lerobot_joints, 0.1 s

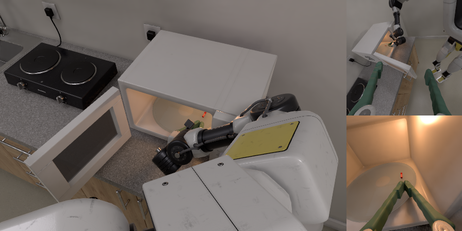R joints 67 49 -108 99 -19 -94 -32, 530 -499 18, 63 -68 -37, -74 -68 0, 0. L joints 90 43 -60 105 -72 29 -151, 449 100 360, -12 -75 -65, -76 49 -43, 124. Torso joints 595. Camera -67 -224 830, 63 -19 -75, -34 -94 -5
{"right_j1.pos": 67.2, "right_j2.pos": 49.0, "right_j3.pos": -107.7, "right_j4.pos": 99.3, "right_j5.pos": -19.3, "right_j6.pos": -93.6, "right_j7.pos": -31.8, "right_grip.pos": 0, "left_j1.pos": 89.6, "left_j2.pos": 43.4, "left_j3.pos": -60.2, "left_j4.pos": 105.3, "left_j5.pos": -72.2, "left_j6.pos": 29.5, "left_j7.pos": -150.6, "left_grip.pos": 100, "t1.pos": 595.4}

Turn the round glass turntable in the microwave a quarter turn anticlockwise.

{"right_j1.pos": 67.6, "right_j2.pos": 49.3, "right_j3.pos": -108.3, "right_j4.pos": 98.8, "right_j5.pos": -19.4, "right_j6.pos": -92.8, "right_j7.pos": -31.4, "right_grip.pos": 0, "left_j1.pos": 89.7, "left_j2.pos": 43.3, "left_j3.pos": -60.2, "left_j4.pos": 105.2, "left_j5.pos": -72.3, "left_j6.pos": 29.5, "left_j7.pos": -150.6, "left_grip.pos": 100, "t1.pos": 595.2}
